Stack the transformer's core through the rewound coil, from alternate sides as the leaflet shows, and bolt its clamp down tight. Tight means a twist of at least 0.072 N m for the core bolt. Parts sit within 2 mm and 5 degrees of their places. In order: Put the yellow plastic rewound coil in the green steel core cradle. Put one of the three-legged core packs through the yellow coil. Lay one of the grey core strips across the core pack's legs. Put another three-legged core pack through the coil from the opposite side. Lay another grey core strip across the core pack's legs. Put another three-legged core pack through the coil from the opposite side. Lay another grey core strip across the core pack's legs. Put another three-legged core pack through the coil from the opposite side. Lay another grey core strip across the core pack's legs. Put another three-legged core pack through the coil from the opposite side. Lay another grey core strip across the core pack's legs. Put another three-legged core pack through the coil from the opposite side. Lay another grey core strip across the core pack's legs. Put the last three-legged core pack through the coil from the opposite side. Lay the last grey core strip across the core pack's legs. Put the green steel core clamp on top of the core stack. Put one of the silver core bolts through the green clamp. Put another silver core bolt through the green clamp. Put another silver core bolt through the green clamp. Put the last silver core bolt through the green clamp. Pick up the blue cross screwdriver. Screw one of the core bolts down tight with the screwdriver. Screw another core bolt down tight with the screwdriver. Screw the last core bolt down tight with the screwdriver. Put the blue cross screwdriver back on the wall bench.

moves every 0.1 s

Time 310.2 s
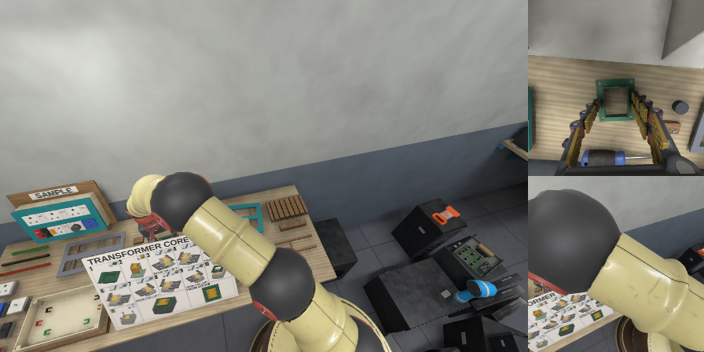C549 R399722350500600500407500462064e466583307

hold
hold
R501498500501500500494
R500499500
hold
R501498499500500500505
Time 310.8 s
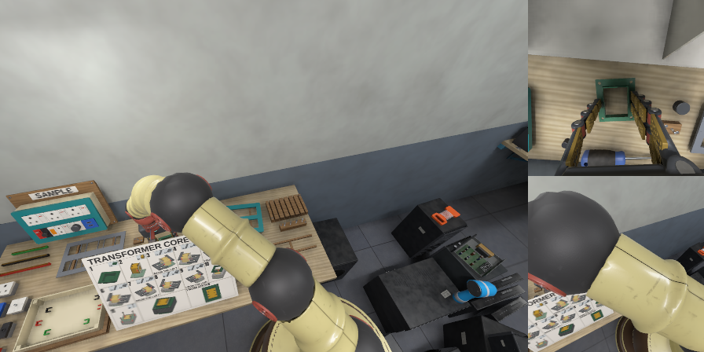C549 R399722350500600500407500462058e465583307

hold
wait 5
R501498499500500500490
hold
hold
hold
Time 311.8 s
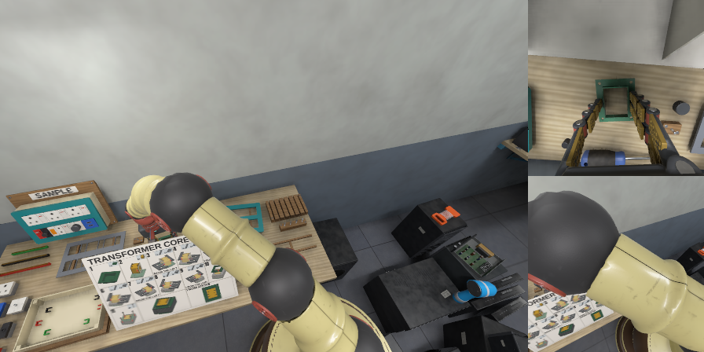C549 R399722350500600500407500462055e465583306

hold
hold
hold
R501498500500500501495
hold
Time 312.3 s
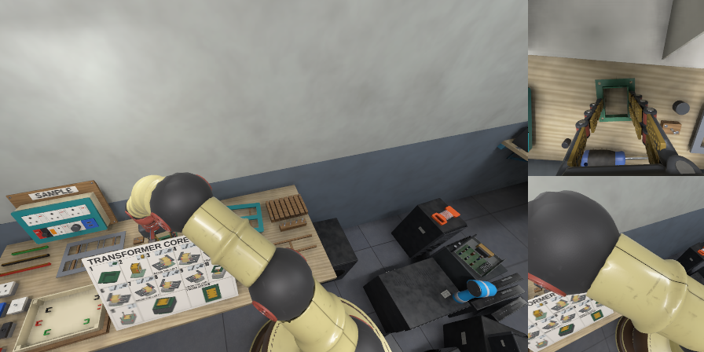C549 R399722350500600500407500462051e465583307

hold
hold
R501493499
R501485499
R501471500
R501461501
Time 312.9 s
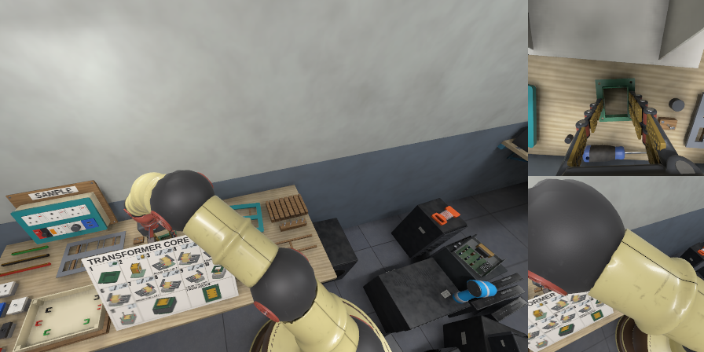C549 R399717350499600500407500462051e468580305

R501456502
R502458503
R506462505
R513467508500501499500
R523473510500502499500
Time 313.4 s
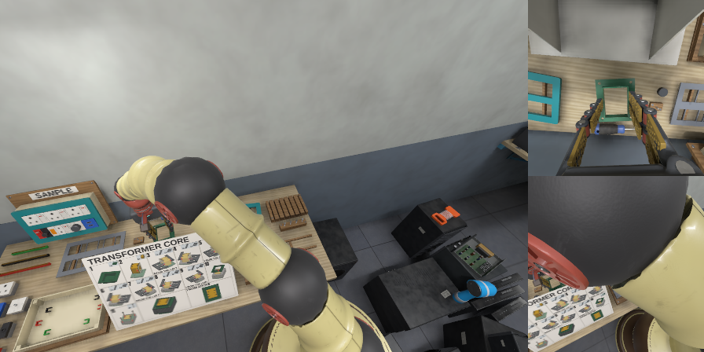C549 R401698353499600501407500463051e474569303

R530478511500502500500
R534480512500503500500
R535480511
R537484511500502499500
R538489511500502499500
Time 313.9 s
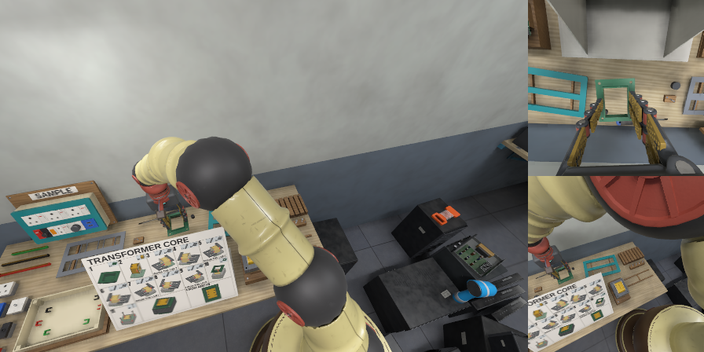C549 R417688359499600501406500467051e485559303

R539493510500502500500
R540495509500502500500
R540495507
R540494506500501499500
R541495506500502499500
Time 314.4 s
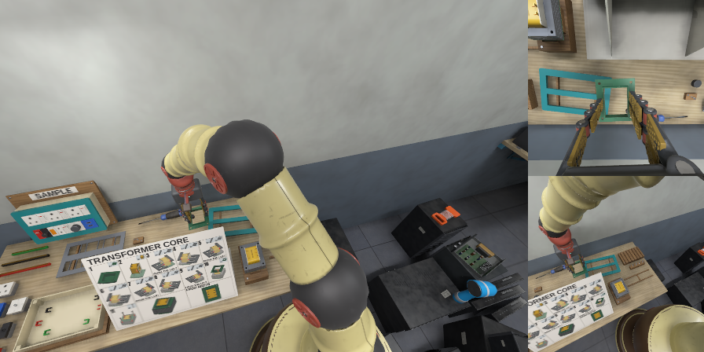C549 R437686364499600500405499469051e497553304

R541496507
R541497507
R541497507500501499500
R541497507500502499500
R540496507
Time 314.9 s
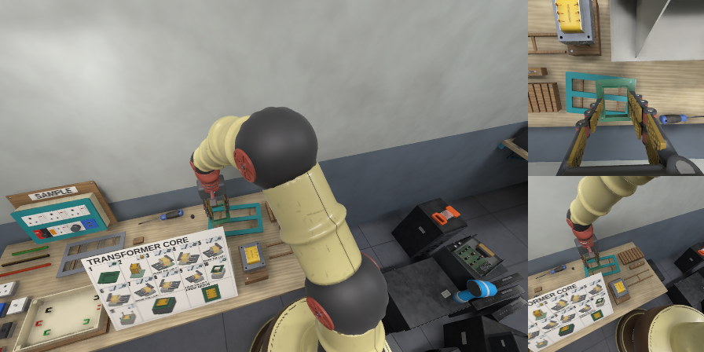C549 R458686368499600500404499472051e507548304

R540496505500502500500
R538496502
R533497492
R527498480
R521499469
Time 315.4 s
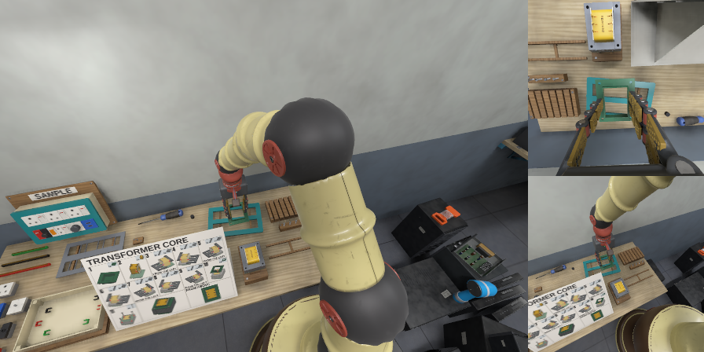C549 R475685366499600500404499474051e516544300

R517498464
R516498462
R515499463
R516499462
R516499461
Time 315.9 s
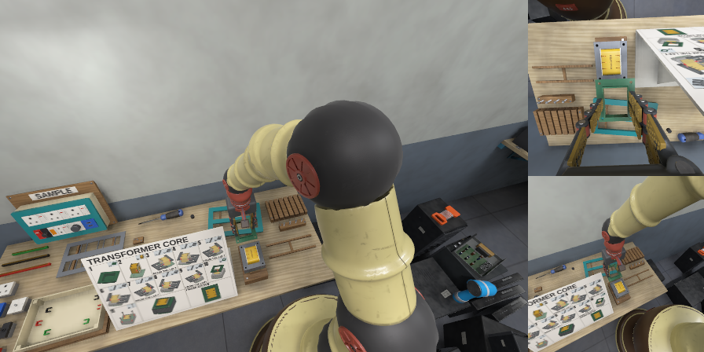C549 R483685347499600501404500474051e522538289

R516500461
R514502464e506493486
R511507473
R507510483
R504511490
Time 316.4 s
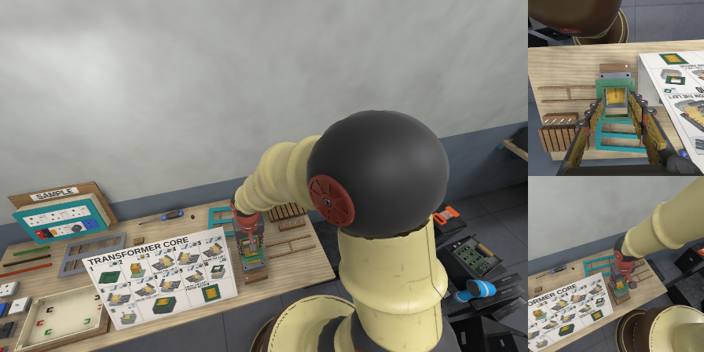C549 R489690332499600501404500474051e525536282

R503507493
R503503494
R502500496
hold
hold
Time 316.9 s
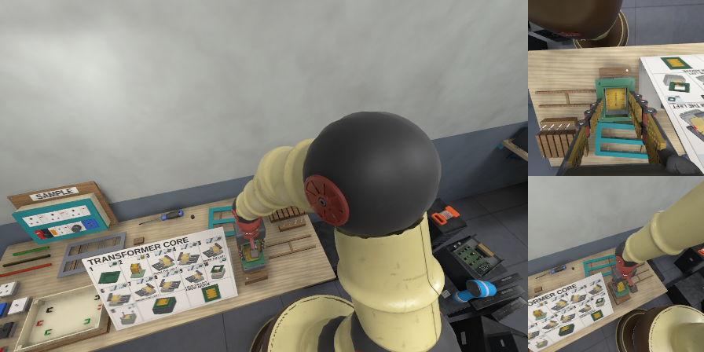C549 R489692330500600500404500474051e524536283

hold
hold
R501499500
R501500501
R501500501
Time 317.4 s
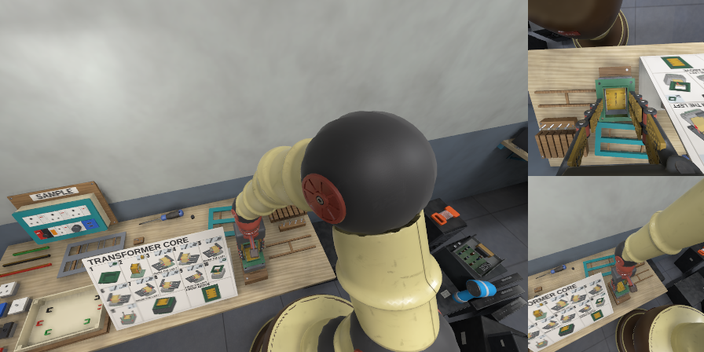C549 R489693330500600500404500474051e524537283

R501500500
R501501500
R501502499
R501503499
R501503499
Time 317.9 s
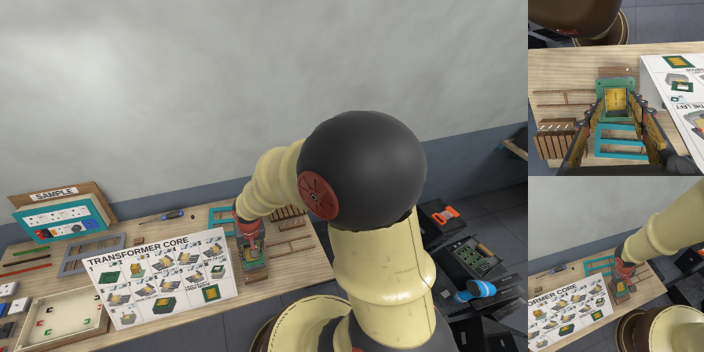C549 R489695331500600500404500474051e523537284

hold
hold
hold
R502498499500501499500
R502499499
R502500499
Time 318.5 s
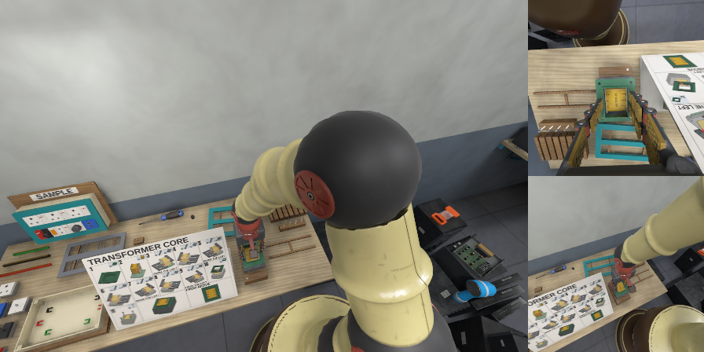C549 R489695331500600500403500475051e522538285

hold
R502500499
R501500499
R501501499
R501501499
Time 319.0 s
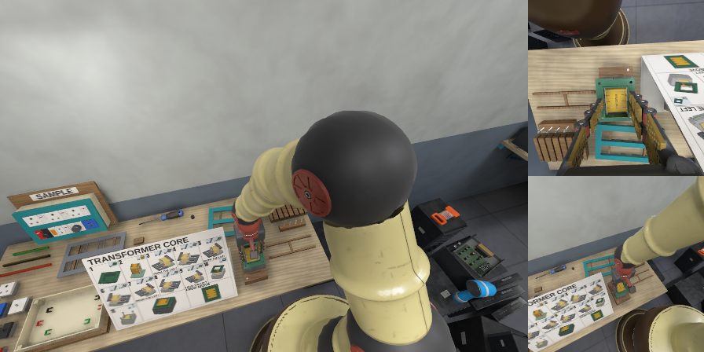C549 R490696330500600500403500474051e522538286

R501500499
hold
hold
R501499500
R501500500
R501501500500499500500
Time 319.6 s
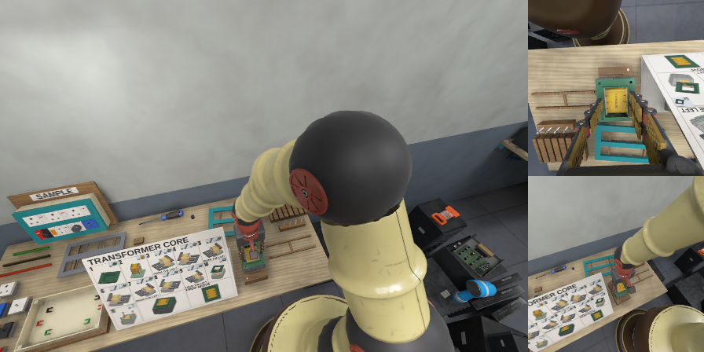C549 R489697331500600500403500474051e521538286

R501501499
R501501499
R501501499
R501501500500500501500
R501502499
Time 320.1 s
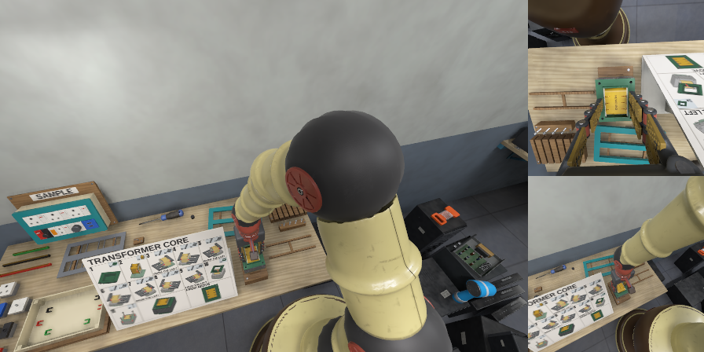C549 R489698330501600500404501474051e521539287

hold
hold
hold
R501499500
hold
R501500500
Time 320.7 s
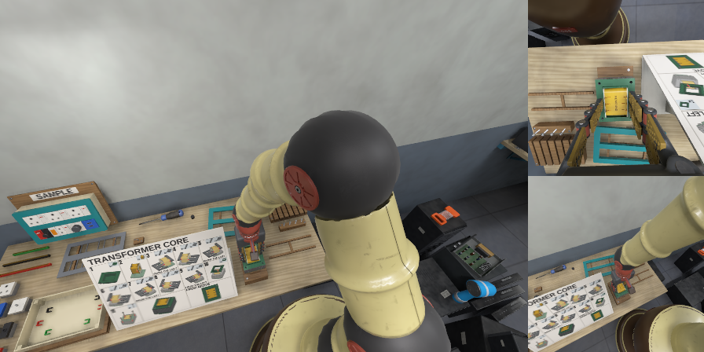C549 R489699331500600500404500474051e520540288

R501500499
R501500499
hold
hold
R501500499500500500514
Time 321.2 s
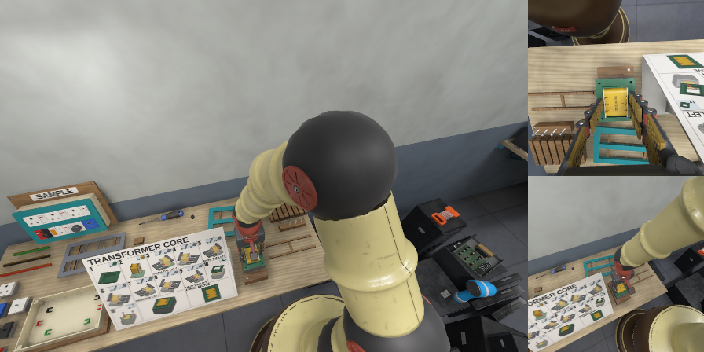C549 R489700331500600500404500474051e520540288

R501500499500500500511
hold
hold
hold
hold
hold
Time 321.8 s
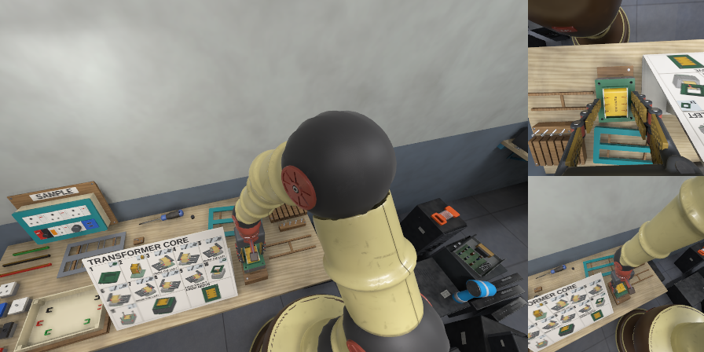C549 R489700330500600500404500474062e520540288

hold
R501497500500500500540
R501495500500500500540
R501494500500500501540
R501495499500501501540
R501496499500505500540
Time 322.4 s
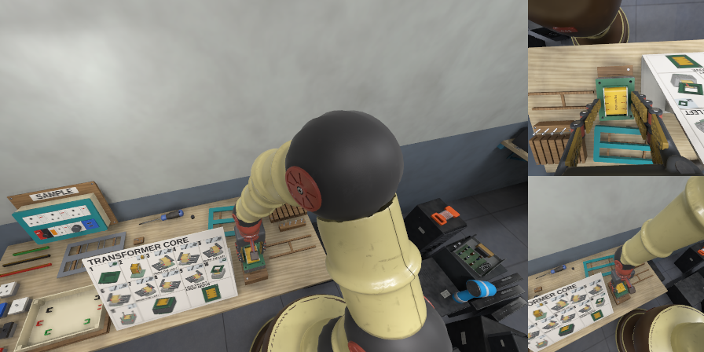C549 R489699331500600500403500474065e521539287

R501496499500510500540
R501496499500515500500
R501497498500517500500
R501498499500517500500
R501498499500517500500
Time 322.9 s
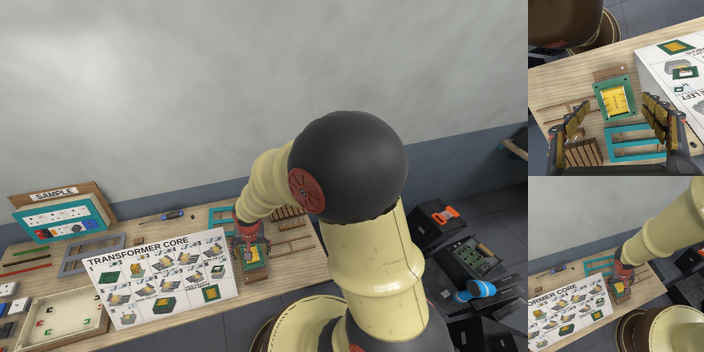C549 R489698330500600500400500496102e521539287

R501498499500517500500
R501498499500517500500
R502499499500517501500
R501499499500517501500
R501499499500517500500
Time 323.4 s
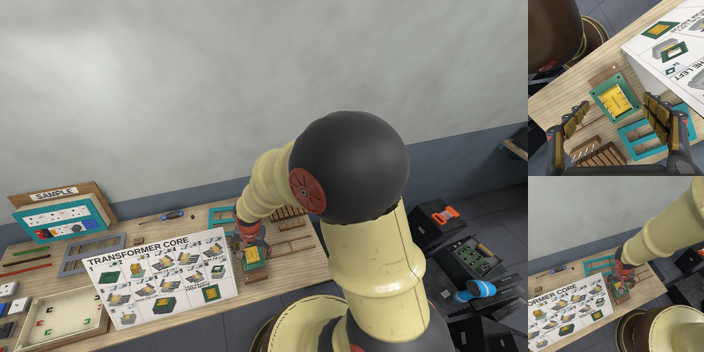C549 R489698330499600500405499530105e521539287

R501499499500517500500
R501499499500517500500
R501499499500517500500
R501499500501517500500
R501499500500517500500
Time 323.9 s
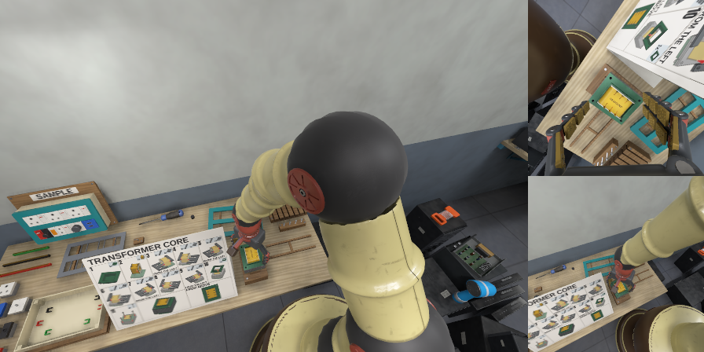C549 R489698330500600500419500558105e521539287

R501499499500517500500
R501499499500517500500
R502499499500517500500
R501499499500517500500
R501499499500517500500
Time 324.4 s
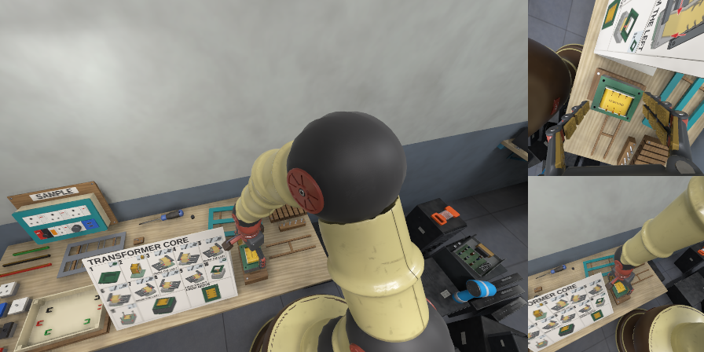C549 R489698330500600500438500578105e521539287

R501499499500517500500
R501499499500517500500
R501499499501517500503
R501501499501515500500
R501503499500513500500
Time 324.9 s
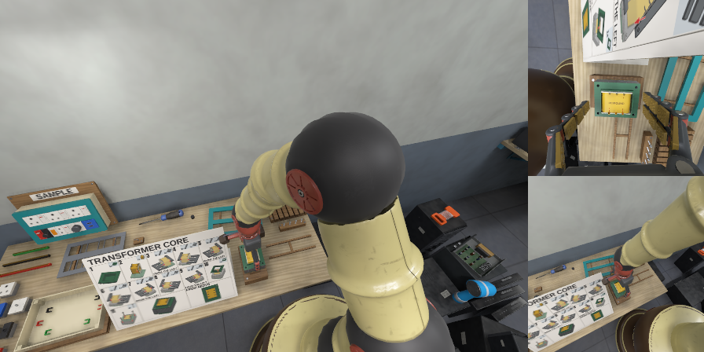C549 R489699330501600501467500595106e521539287

R501507500500508500500
R501510501500503501495
R501510500
R501508499
R501505499501500500505
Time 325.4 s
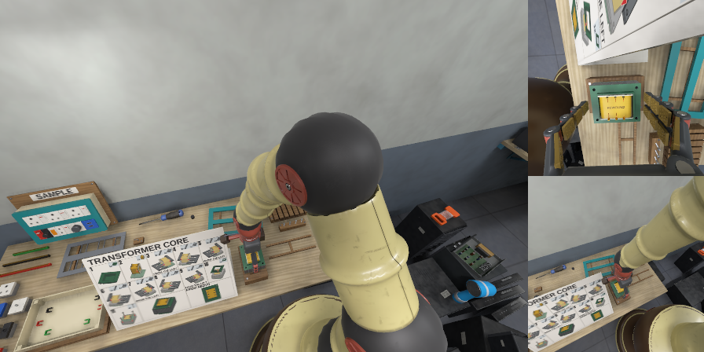C549 R489704330500600500474500597108e518542291

R501503499
R501502499
R501501499
hold
hold
R501500499500500500503
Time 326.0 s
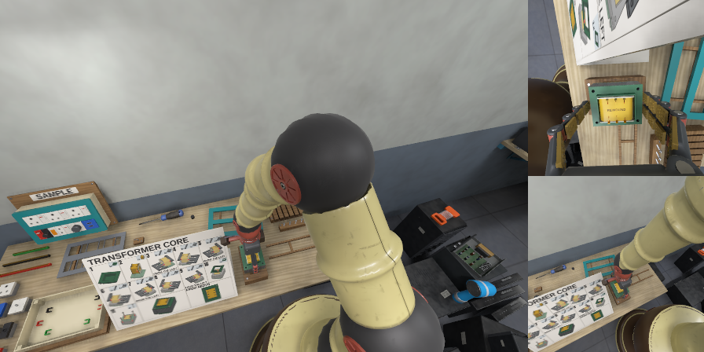C549 R489705330500600501474499597103e517543292

R501501499
R501502500500500500497
R501501500
R501501499
R501500499500500500507
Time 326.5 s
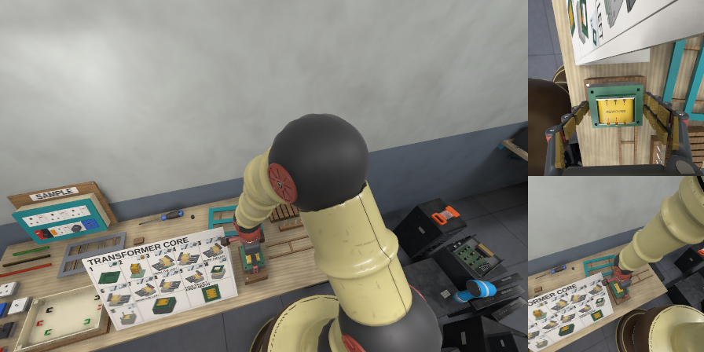C549 R489707330500600501474499597106e516544293

hold
hold
hold
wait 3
R501499499500500500491
hold
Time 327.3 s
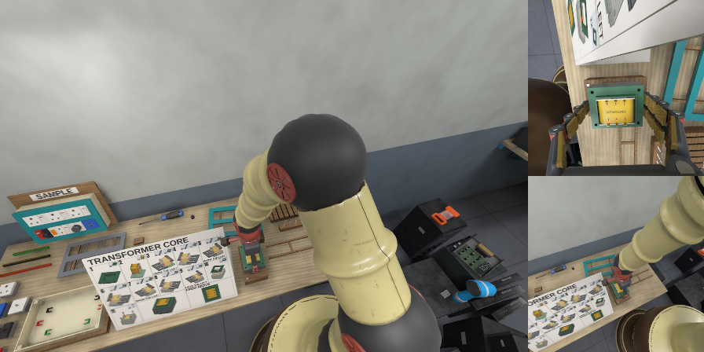C549 R489707330501600500474500597101e516544293

hold
hold
hold
hold
R501499499500500501495
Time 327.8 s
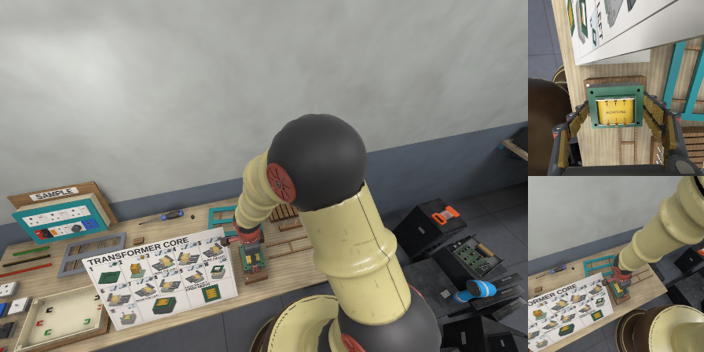C549 R489707330501600501474500597096e516544293

hold
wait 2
R501499499500500500514
R501499499500500500510
hold
hold
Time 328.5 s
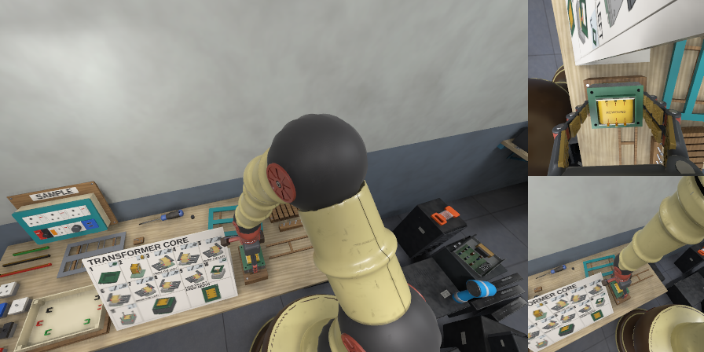C549 R489707330500600501474500597095e516544293

hold
hold
R501498500
hold
hold
hold
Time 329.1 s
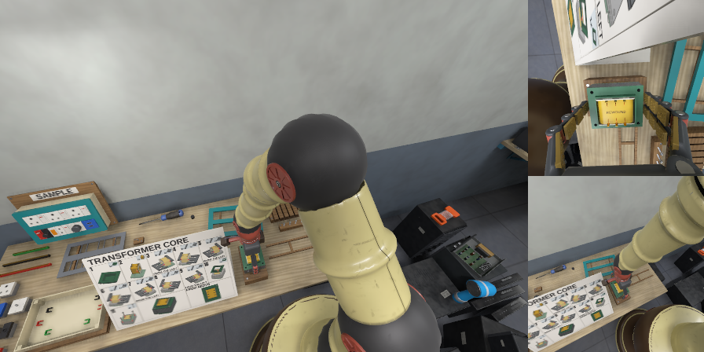C549 R489707331500600500474500597106e516544293

R503485499
R505472499500499501484
R509468502
R515474505
R521481512
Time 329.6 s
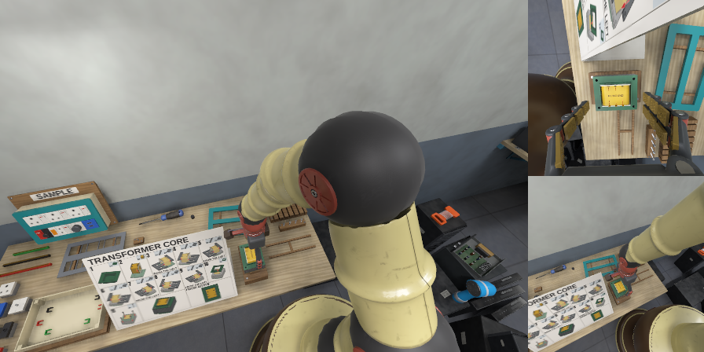C549 R493696332499600501473499596106e524538286

R525486517
R528490519
R528493519500500499460
R528498521500500499460
R526501523500500499460
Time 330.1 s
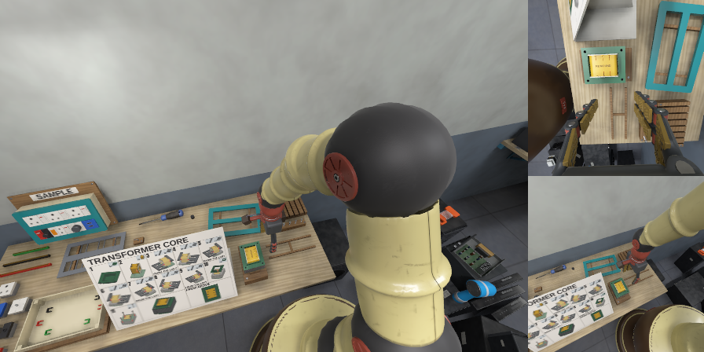C549 R507693343499600499474500596069e530537287

R525502524501500499460
R525501524501500499460
R525501523501500499466
R525502524
R526503523
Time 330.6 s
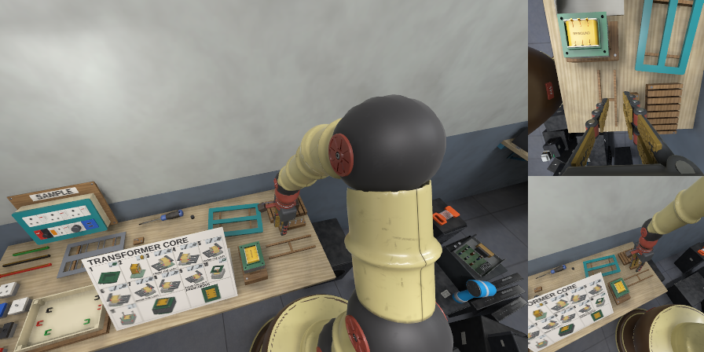C549 R519694355499600500473500596024e534540295

R527504522
R527504521
R527505521
R527505521
R528506520
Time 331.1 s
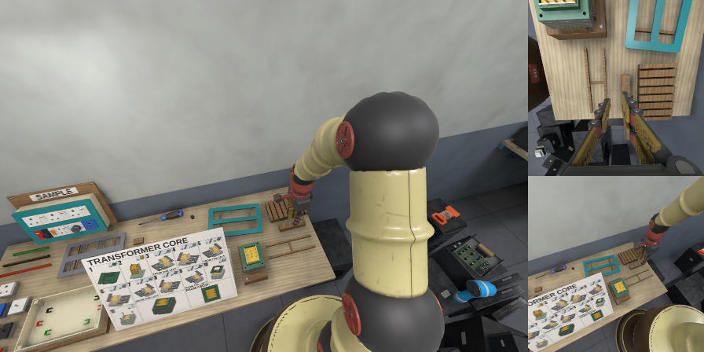C549 R533697366499600500474500596022e539543303

R527506519
R526508518
R521514515
R516519511
R510522506
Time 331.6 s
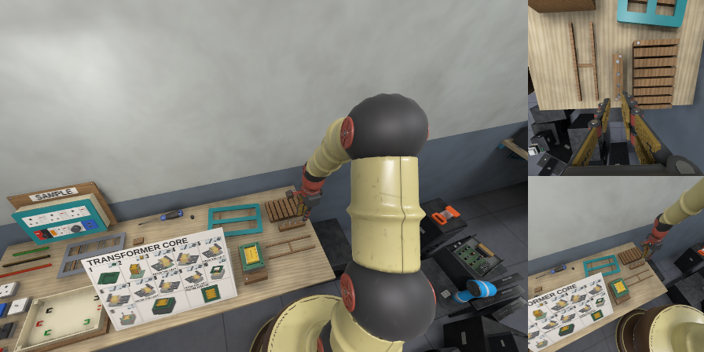C549 R543705374499600500474500596022e544549313

R506520504
R503515502
R502509502
R502504501
R501502500
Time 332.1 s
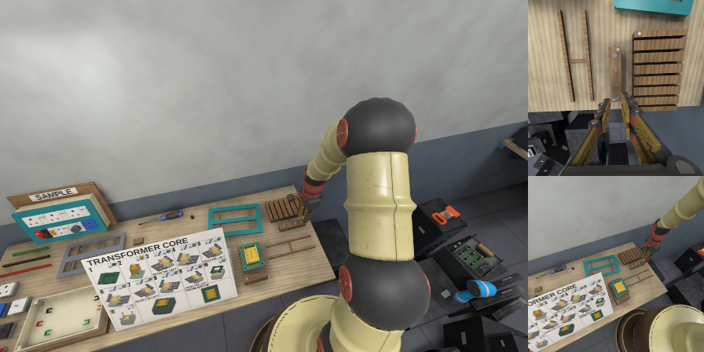C549 R545711376500600500473500596022e545554319

R501501499
hold
R500499499
hold
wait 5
R499502500500500500496
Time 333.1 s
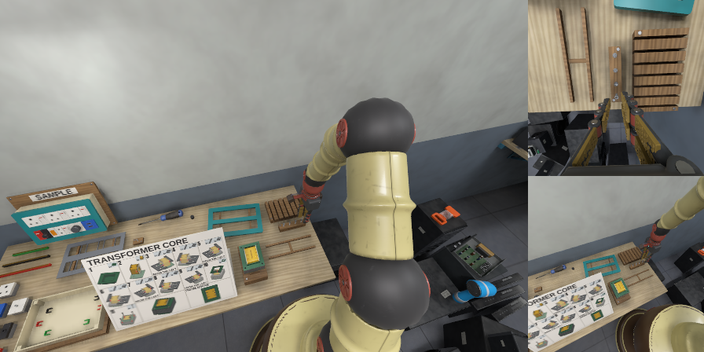C549 R545712376500600500473500596022e545554319

R499506500
R499507500
R499504500500500500506
R499502500
R500501499
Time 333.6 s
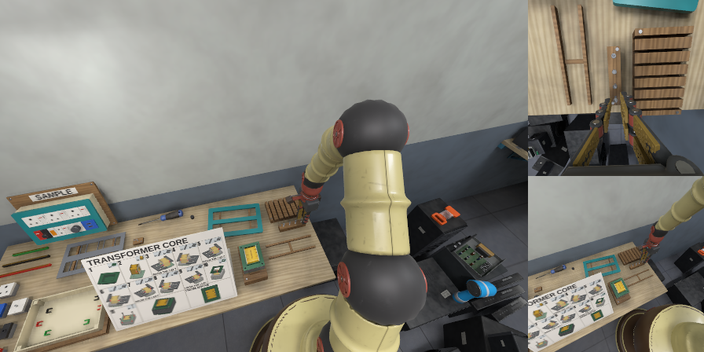C549 R544715376500600500473500596018e544556321

R501501499
hold
R500499500
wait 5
R500499499500500500495
R501499499
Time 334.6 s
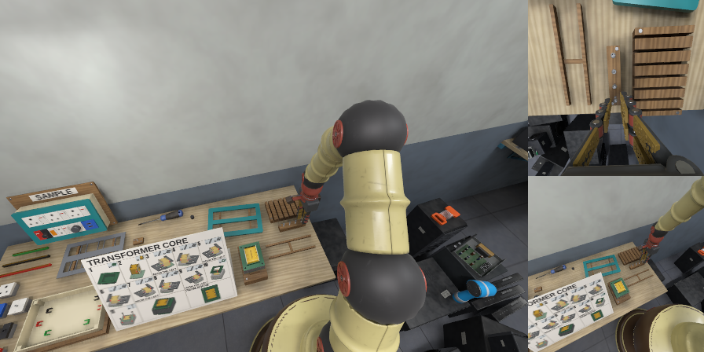C549 R544716376500600500473500596018e544557322

hold
R501498499500500500505
hold
R500498499
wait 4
R500499499500500500494
hold
hold
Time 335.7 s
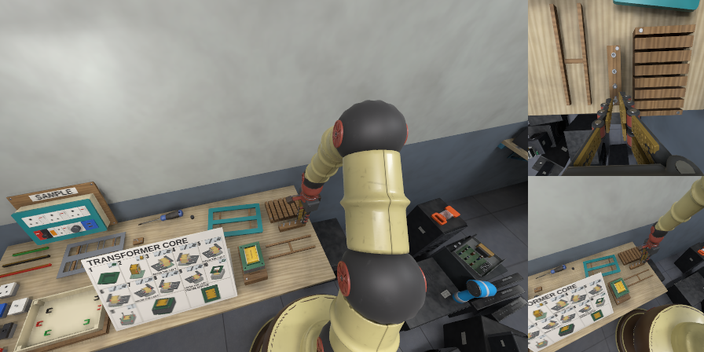C549 R544716376500600500473500596013e544557322

R500498499
hold
hold
hold
R500498499501500500497
